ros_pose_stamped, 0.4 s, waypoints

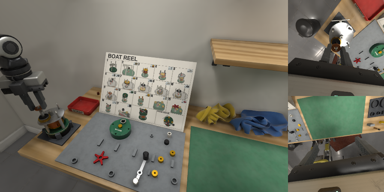R 370 -330 362, 0 0 -100, 0 -100 0, 110. L 416 476 162, 0 0 -100, 43 -90 0, 27. Base. Head 13 36. Camera 125 20 482, 79 18 -58, 23 -97 0
right_pose: {position: {x: 0.3698, y: -0.3301, z: 0.3624}, orientation: {x: -1.000, y: 0.000, z: 0.000, w: 0.000}}
right_gripper: {position: 0.1100}
left_pose: {position: {x: 0.4156, y: 0.4756, z: 0.1624}, orientation: {x: 0.976, y: 0.219, z: 0.000, w: 0.001}}
left_gripper: {position: 0.0271}
base: {forward: 0.0000, left: 0.0000, turn_left: 0.000}
head: {pan: 0.229, tilt: 0.621}

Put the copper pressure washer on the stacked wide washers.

right_pose: {position: {x: 0.3699, y: -0.3301, z: 0.3627}, orientation: {x: -1.000, y: 0.000, z: 0.000, w: 0.000}}
left_pose: {position: {x: 0.4157, y: 0.4748, z: 0.1545}, orientation: {x: 0.976, y: 0.219, z: 0.000, w: 0.001}}
left_gripper: {position: 0.0236}
base: {forward: -0.0001, left: 0.0000, turn_left: 0.000}
